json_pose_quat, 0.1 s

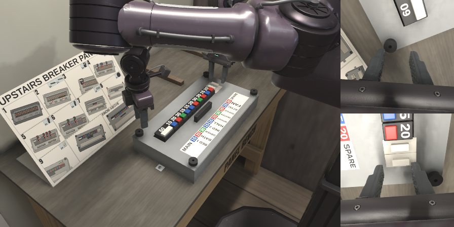R 403 -183 929, 0 0 -100, 100 1 0, 42. L 457 196 963, 0 0 -100, -88 47 0, 38. Base. Camera -24 693 1572, 45 -61 -65, -81 -59 -1
{"right": {"position": [0.403, -0.183, 0.929], "rotation": [0.001, 0.704, 0.710, -0.002], "gripper": 0.042}, "left": {"position": [0.457, 0.196, 0.963], "rotation": [0.001, 0.513, -0.858, 0.002], "gripper": 0.038}, "base": [0.000, 0.000, 0.000]}

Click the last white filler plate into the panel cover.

{"right": {"position": [0.378, -0.190, 0.972], "rotation": [0.001, 0.673, 0.740, -0.002], "gripper": 0.060}, "left": {"position": [0.428, 0.200, 0.992], "rotation": [0.001, 0.510, -0.860, 0.002], "gripper": 0.060}}
